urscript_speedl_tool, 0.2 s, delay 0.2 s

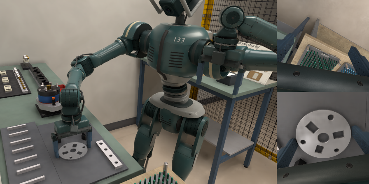R -209 524 688, 0 100 0, -83 0 -56, 110. L 264 234 668, 0 100 0, 77 0 -64, 110. Base. Camera 536, 2 38 93, 100 -6 0

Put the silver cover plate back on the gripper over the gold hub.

speedl(in_tool([0.000, 0.000, 0.000, 0.00, 0.00, 0.00]), a=5) # right
rq_move(89) # right
speedl(in_tool([0.000, 0.000, 0.000, 0.00, 0.00, 0.00]), a=5) # left
rq_move(0) # left
set_base([0.000, 0.000, 0.00])
